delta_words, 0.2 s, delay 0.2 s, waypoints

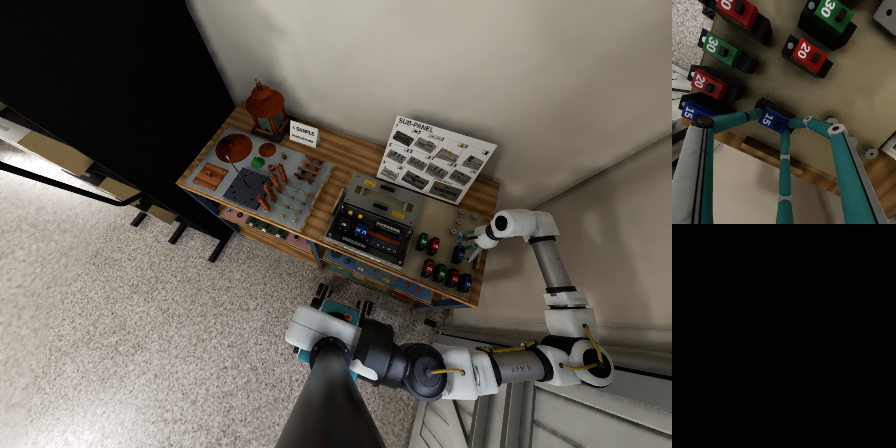R 525 914 254, 0 100 0, 39 0 92, 30, tips 0 -42 200, 8 7 201, -9 7 201. Base. Camera 990, -1 93 37, 100 1 0

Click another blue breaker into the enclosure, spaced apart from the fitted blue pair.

R left 10 up 80 close 15t500527495i489482493m513481492 B500501500
